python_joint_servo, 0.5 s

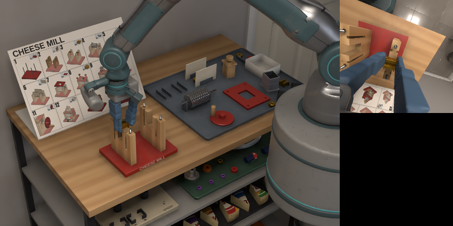R joints -48 49 93 0 37 45, 424 445 142, 0 0 -100, -7 100 0, 26. Torso joints 369. Base. Camera -759 1073 1165, 67 -46 -59, -56 -83 1
arm.servo_j([-0.846, 0.864, 1.631, 0.000, 0.645, 0.780])
arm.gripper.move(0.026)
torso.move(0.369)
base.move(0.000, 0.000, 0.000)

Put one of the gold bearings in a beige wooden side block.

arm.servo_j([-0.846, 0.884, 1.628, 0.000, 0.629, 0.780])
arm.gripper.move(0.000)
